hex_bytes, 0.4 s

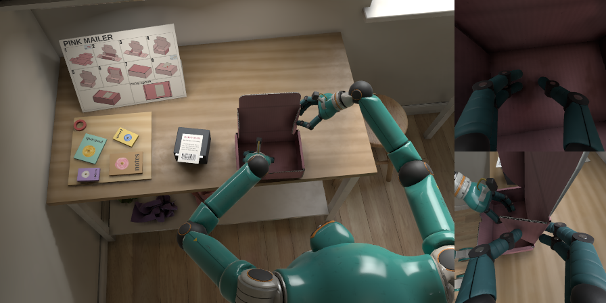R 215 1305 761, -71 70 5, 6 0 100, 28, tips 0 -22 143, 12 25 145, -12 22 144. L 74 1461 685, 5 84 55, 99 2 -12, 25, tips 0 21 145, 12 -20 147, -12 -20 146. Base. Camera 2286, -2 90 44, 100 3 0

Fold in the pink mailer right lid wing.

8A67F696486D8DF7ACFFF8008098198007D88108007BC7FF800800800800800800C31800800800800800800800800800800800800
